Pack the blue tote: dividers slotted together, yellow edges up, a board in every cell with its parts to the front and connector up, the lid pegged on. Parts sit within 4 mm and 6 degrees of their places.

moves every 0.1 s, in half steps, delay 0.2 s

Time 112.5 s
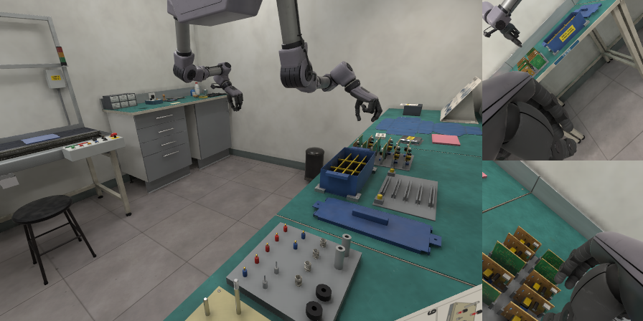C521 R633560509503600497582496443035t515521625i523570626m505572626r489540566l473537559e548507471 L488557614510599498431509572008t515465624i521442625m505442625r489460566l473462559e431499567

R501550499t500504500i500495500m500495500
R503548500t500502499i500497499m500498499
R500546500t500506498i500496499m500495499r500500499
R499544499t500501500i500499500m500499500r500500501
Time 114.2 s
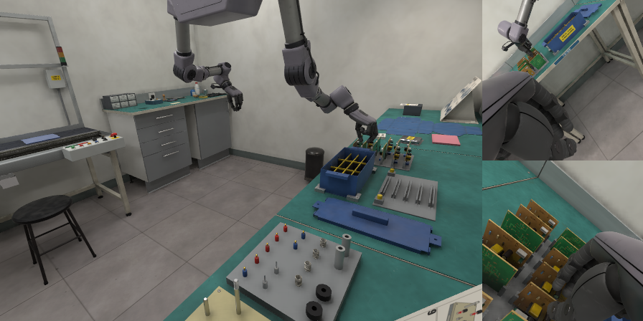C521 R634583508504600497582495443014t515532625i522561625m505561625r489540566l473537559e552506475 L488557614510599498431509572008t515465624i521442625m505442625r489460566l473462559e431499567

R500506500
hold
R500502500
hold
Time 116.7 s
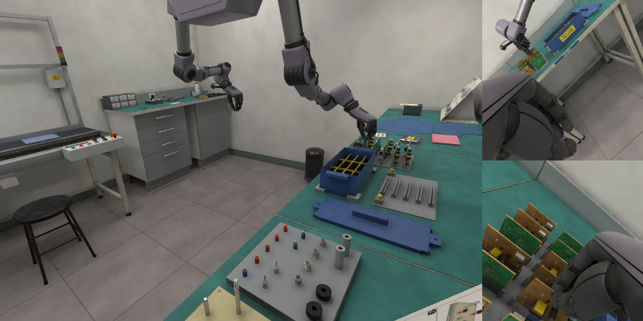C521 R633579508504600497582495443000t515543624i521553626m505553625r488541558l473538553e551506474 L488557614510599497431509572008t515465624i521442625m505442625r489460566l473462559e431499567

R501450501
R499446499r500502499l500501499
R493446490
R483456478
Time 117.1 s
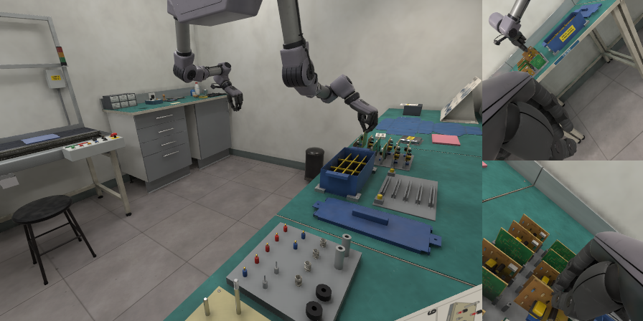C521 R634570508504600497582495443000t515543624i521553626m505553625r488542556l472539551e549507472 L488557614510599497431509572008t515465624i521442625m505442625r489460566l473462559e431499567

R465476455499500499500
R451492439
R440502426
R440502424497500500500
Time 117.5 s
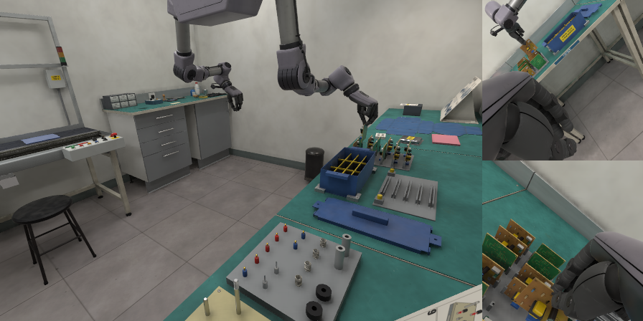C521 R629562502505600497582494443000t515543624i521553626m505553625r488543555l472540551e545509466 L489557615510599497431509572008t515465624i521442625m505442625r489460566l473462559e431499567

R442502425
R440502426499500499500
R442502425
R440502424
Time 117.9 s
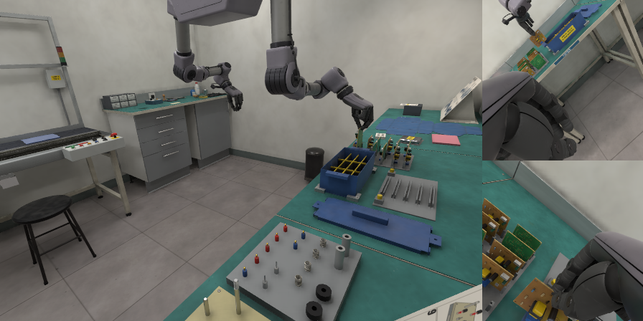C521 R616562486505600496582493443000t515543624i521553626m505553625r488543555l472540551e533510451 L488557614510599497431509572008t515465624i521442625m505442625r489460566l473462559e431499567

R440502424499500499500
R438504426
R436504422
R437504421
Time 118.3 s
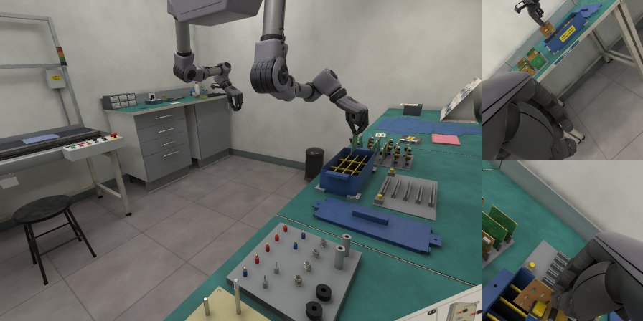C521 R604562471507600495582492443000t515543624i521553626m505553625r488543555l472540551e521507436 L489557614510599497431509572008t515465624i521442625m505442625r489460566l473462559e431499567

R442502419499500499500
R442502422
R443500426
R449500435
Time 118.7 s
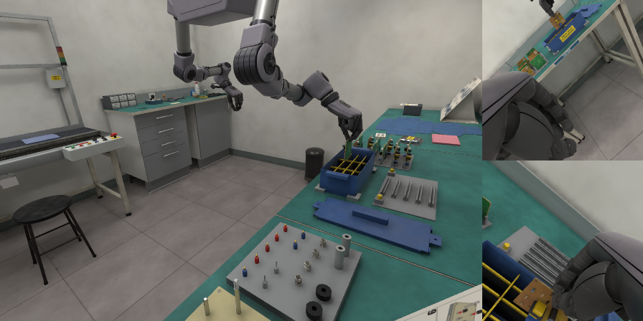C521 R591563455507600495582491443000t515543624i521553626m505553625r488543555l472540551e509499420 L488557614510599497431509572008t515465624i521442625m505442625r489460566l473462559e431499567

R461500449499502499500
R474500467
R488500486
hold
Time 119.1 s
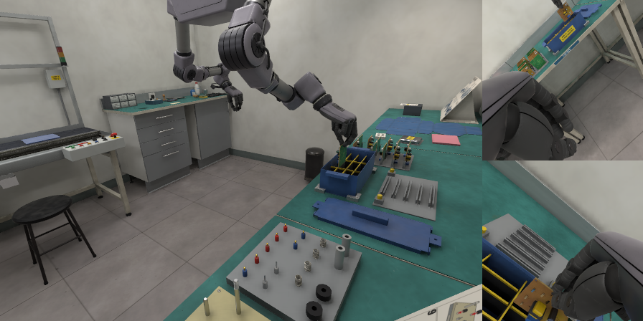C521 R582563442508600494581490443000t515543624i521553626m505553625r488543555l472540551e502489409 L488557614510599497431509572008t515465624i521442625m505442625r489460566l473462559e431499567

R500500500
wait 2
Rt507533482i498479490
R500502500
R500504500
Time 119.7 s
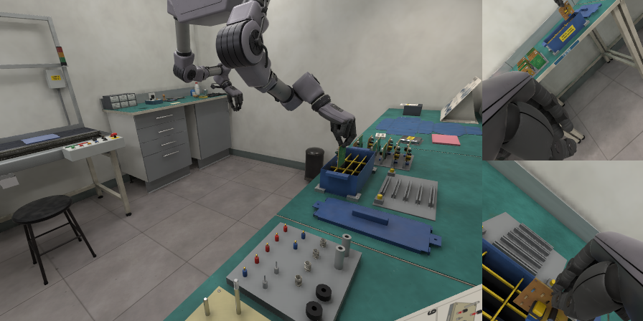C521 R581563441508600494581490443000t515543624i521553626m505553625r488543555l472540551e500488407 L488557614510599498431509572008t515465624i521442625m505442625r489460566l473462559e431499567

R501508501501498501500
R501514501
R501520499
R499524499
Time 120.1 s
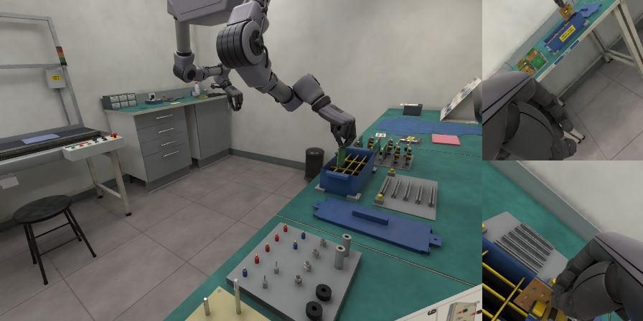C521 R581564442507600495582491443000t515543624i521553626m505553624r488543555l472540551e501488408 L488557614510599498431509572008t515465624i521442625m505442625r489460566l473462559e431499567

R500528500
R501530501
R501532501
R499532499
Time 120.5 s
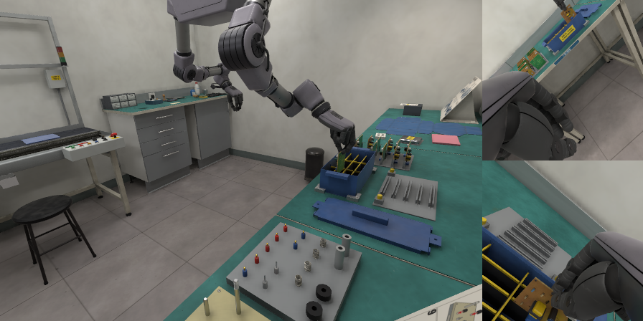C521 R581570441507600495582491443000t515543624i521553626m505553624r488543555l472540551e502489409 L488557614510599498431509572008t515465624i521442625m505442625r489460566l473462559e431499567

R497532500
R500532500
R501532501
R503530500
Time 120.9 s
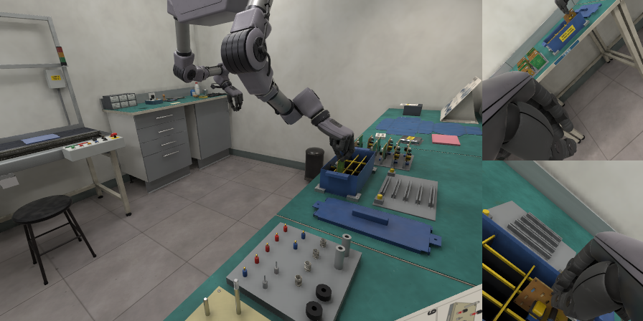C521 R581576441507600495582491443000t515543624i521553626m505553624r488543555l472540551e503491411 L488557614510599498431509572008t515465624i521442625m505442625r489460566l473462559e431499567

R501524501
R501520501
R499518501
R499516499
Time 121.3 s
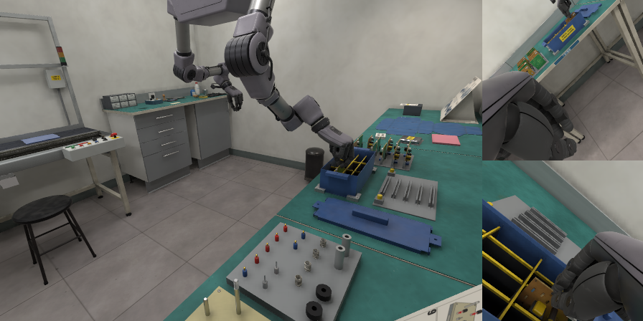C521 R581582442507600495582491443000t515543624i521553626m505553624r488543555l472540551e504493413 L488557614510599498431509572008t515465624i521442625m505442625r489460566l473462559e431499567

R499512499
R500508500
hold
R500502500
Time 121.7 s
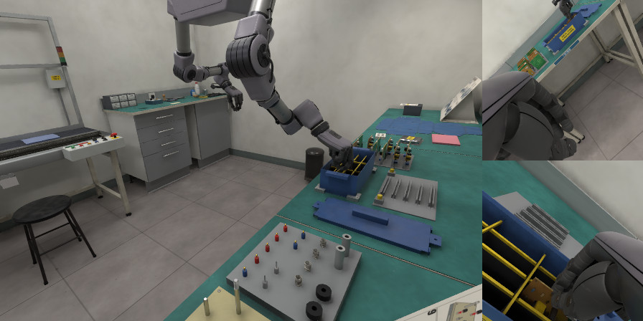C521 R581585442507600495582491443000t515543624i521553626m505553624r488543555l472540551e505494414 L488557614510599498431509572008t515465624i521442625m505442625r489460566l473462559e431499567

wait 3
Rt503517493i499489495m500492496
Rt499500500i500499500m500499500
Rt500499500i500501500m500501500
hold
Rt500500499i500501499m500501499
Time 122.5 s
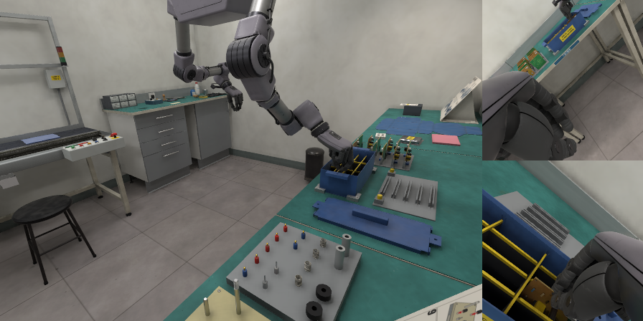C521 R581585442507600495582491443000t515542624i521554626m505553625r488543555l472540551e505495415 L488557614510599498431509572008t515465624i521442625m505442625r489460566l473462559e431499567

Ri500501500m500501500
Rt500496500i500505500m500505500
Rt500494500m500505500r500498504l500499504
Ri500503499m500504500r500497506l500499505
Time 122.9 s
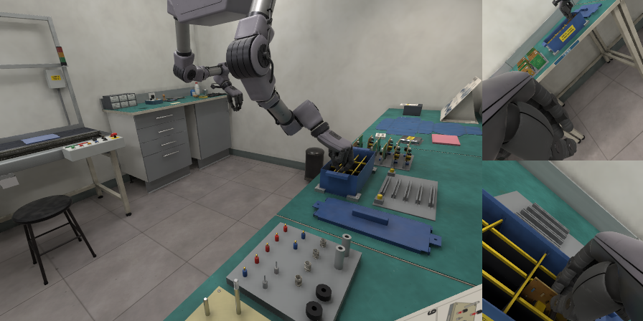C521 R581585442507600495582491443000t515540624i521556626m505555625r488543555l472540551e505495415 L488557614510599498431509572008t515465624i521442625m505442625r489460566l473462559e431499567

Rt500498501m500501501r500498507l500499506
Ri500499500m500499501r500499506l500499505
Rr500499505l500499504
hold
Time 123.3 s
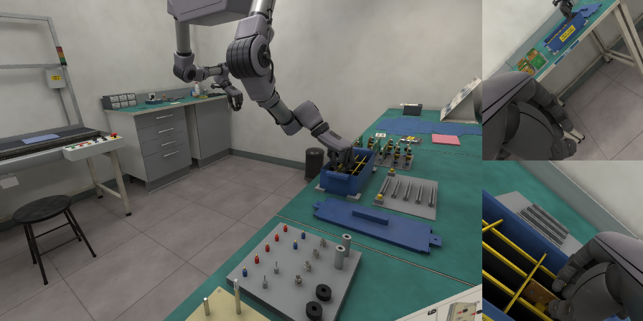C521 R581585442507600495582491443010t515535624i522559625m505560625r489541561l473539555e505495415 L488557614510599498431509572008t515465624i521442625m505442625r489460566l473462559e431499567

hold
hold
R500494500
R500486500
R500474500
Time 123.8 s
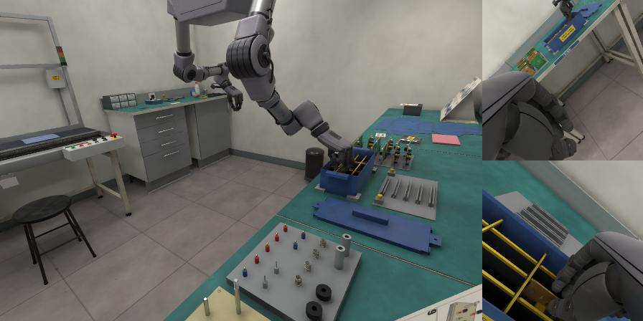C521 R581585442507600495582491443008t515535625i521559626m505558626r489540566l473538559e505495415 L488557614510599498431509572008t515465624i521442625m505442625r489460566l473462559e431499567

R501466501
R507464507
R516468515
R535480536501500501500
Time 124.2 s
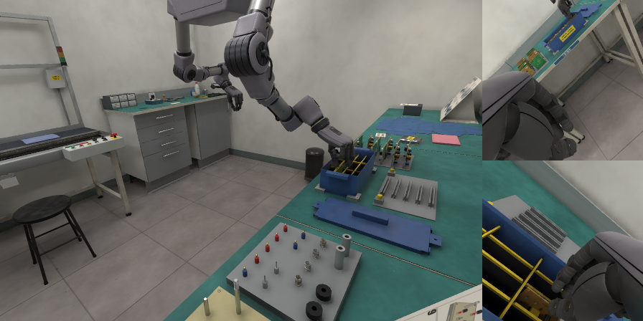C521 R581581442507600495582491443008t515535625i521559626m505558626r489540566l473538559e504493413 L488557614510599497431509572008t515465624i521442625m505442625r489460566l473462559e431499567

R551492554t500499500i500501500m500501500
R562496565
R562498565
R561498564
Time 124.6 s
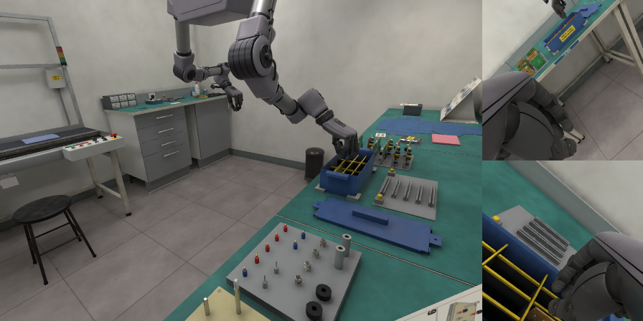C521 R587576448507600496582492443008t515535625i521559626m505559626r489540566l473538559e508496416 L488557614510599497431509572008t515465624i521442625m505442625r489460566l473462559e431499567

R564496567
R565498565501500501500
R568500565
R565498562i500501500m500501500
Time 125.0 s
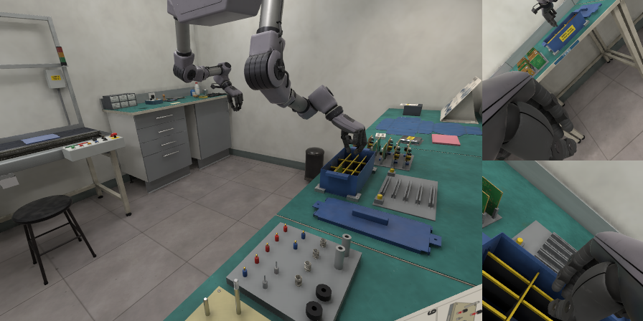C521 R600576461507600495582492443010t515534625i522560626m505559626r489540566l473538559e518504427 L488557614510599498431509572008t515465624i521442625m505442625r489460566l473462559e431499567

R561496564
R562498565t500499500
R562500562500500503500
R565500562
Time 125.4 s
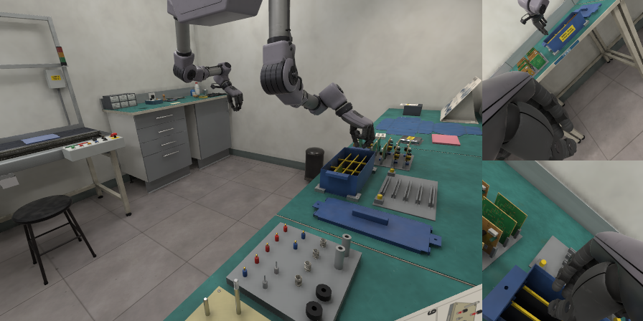C521 R614576475506600496582493443011t515534625i522560626m505560626r489540566l473538559e529509440 L488557614510599498431509572008t515465624i521442625m505442625r489460566l473462559e431499567

R565498562
R564496564m500501500
R564496564
R562500559t500499500i500501500
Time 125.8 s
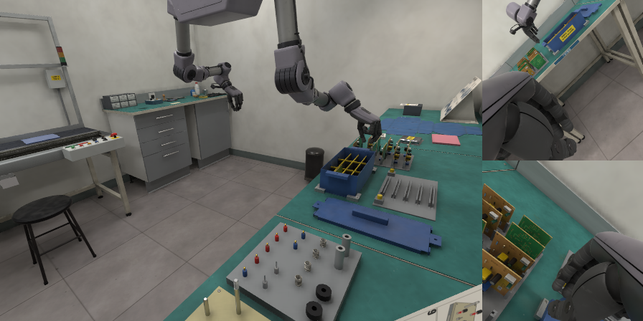C521 R627576488505600496582494443012t515533625i522560626m505560626r489540566l473538559e542510454 L489557614510599498431509572008t515465624i521442625m505442625r489460566l473462559e431499567

R555504553
R535516530501500501500
R514526514
R501526501
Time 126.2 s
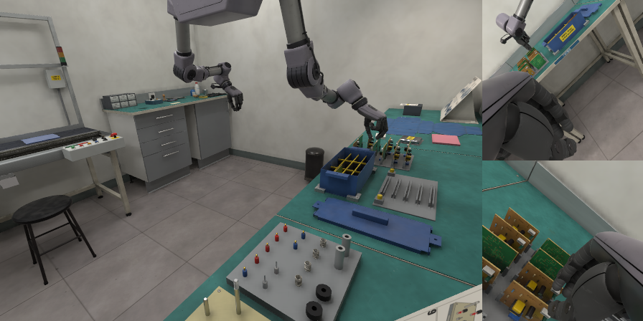C521 R639576500504600496582494443013t515533625i522561626m505561626r489540566l473538559e554507468 L489557614510599498431509572008t515465624i521442625m505442625r489460566l473462559e431499567

R500516500
R501506501
R500502500
hold
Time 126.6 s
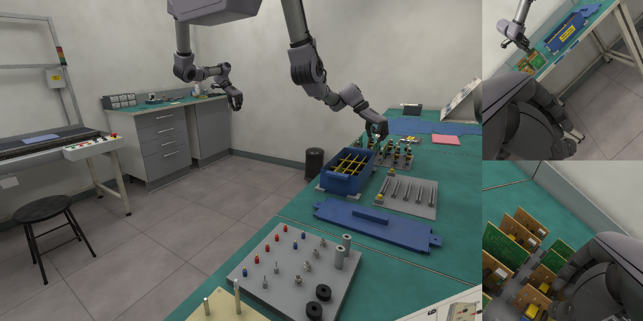C521 R641580501504600497582495443014t515532625i522561626m505561626r489540566l473538559e557505472 L488557614510599498431509572008t515465624i521442625m505442625r489460566l473462559e431499567

hold
R500504500
R500506500
R501512501
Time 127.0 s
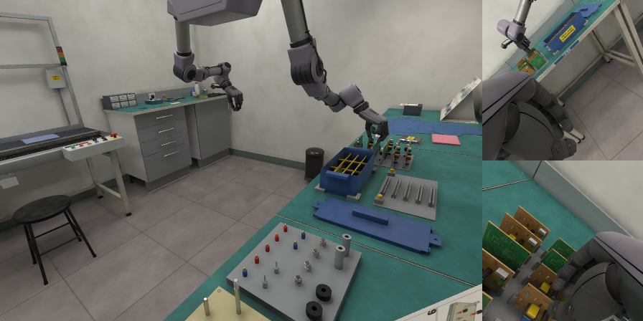C521 R641580501504600497582495443014t515532625i522561626m505561626r489540566l473538559e557505472 L488557614510599497431509572008t515465624i521442625m505442625r489460566l473462559e431499567

R501516501
R501516501
R500516500
R500512500
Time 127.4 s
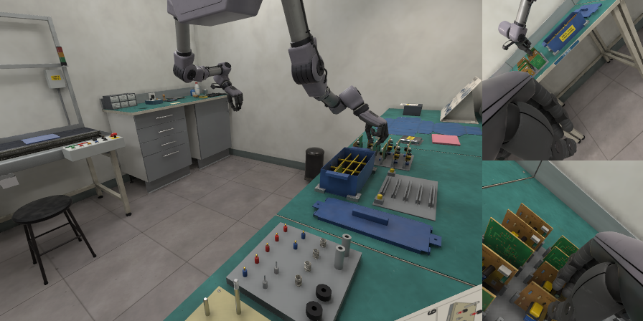C521 R641583502504600497582495443014t515532625i522561626m505561626r489540566l473538559e558505473 L489557614510599498431509572008t515465624i521442625m505442625r489460566l473462559e431499567

R501508501501500499500
hold
R500502500
hold
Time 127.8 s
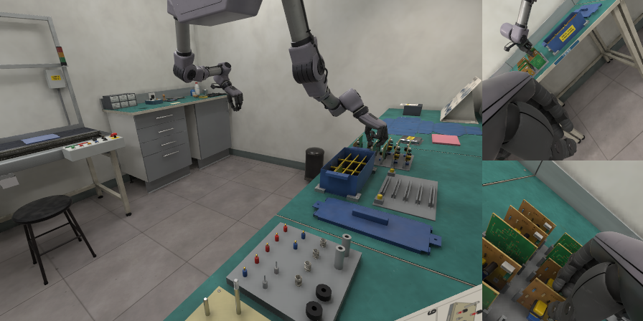C521 R642585502504600497582495443014t515532625i522561626m505561626r489540566l473538559e559504474 L488557614510599498431509572008t515465624i521442625m505442625r489460566l473462559e431499567

hold
Rt500504500i500497500m500498500
Rt500507500i499494500m500494500
hold
Rt500507499i499493499m500494499
Rt500505499i499494499m500494499
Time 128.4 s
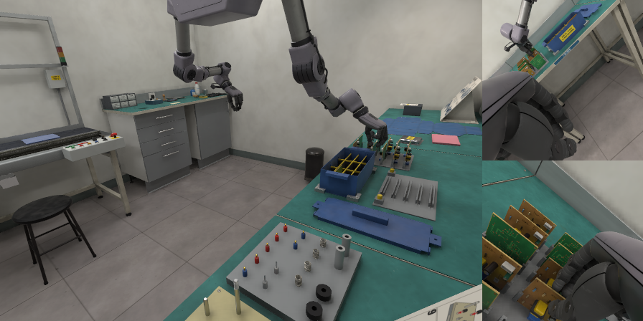C521 R642585502504600497582495443009t515535625i521559626m505559626r489540566l473538559e559504474 L488557614510599498431509572008t515465624i521442625m505442625r489460566l473462559e431499567

Rt501507498i500497499m500497499
Rt502519492i499491496m500493496r500501498l500500498
Rt504531484i499485493m500488492r500500497
Rt505535480i499482491m500485490l500500497
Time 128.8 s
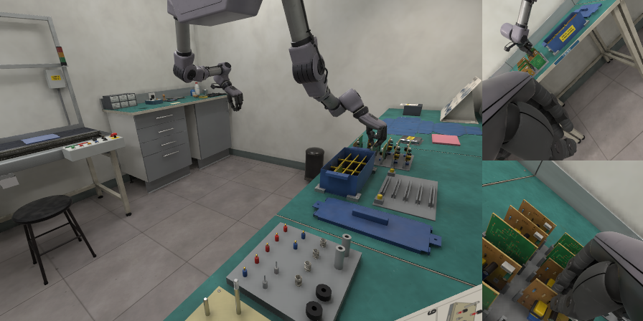C521 R642585502504600497582495443000t515540625i521554626m505553625r489540566l473538559e559504474 L489557614510599498431509572008t515465624i521442625m505442625r489460566l473462559e431499567

R500498500t505533482r500500497
R500494500r500500497l500500498
R500490500l500500498
R500482500r500500497l500500498
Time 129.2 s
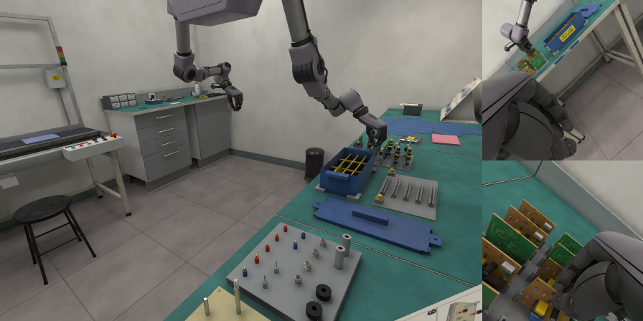C521 R642585502504600497582495443000t514543624i521554625m505553624r489540562l473538556e559504474 L488557614510599498431509572008t515465624i521442625m505442625r489460566l473462559e431499567

R499476501
R499470501t506532482r500501497l500501498
R500470500
R500468500
